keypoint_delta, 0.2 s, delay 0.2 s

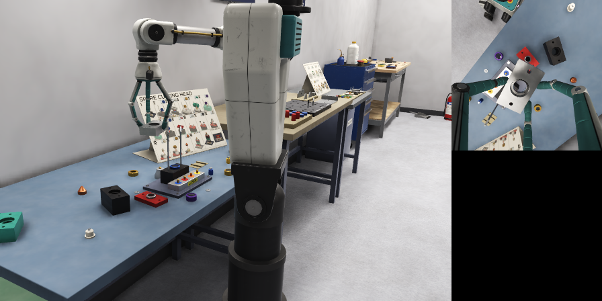R -240 303 1268, 0 100 0, -96 0 29, 54, tips 0 -48 199, 23 14 198, -21 15 198. Base. Camera 548, 1 29 96, 100 -3 0

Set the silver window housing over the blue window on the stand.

R542493595482500495520500508t500530495i498483497m506478495 B500500500
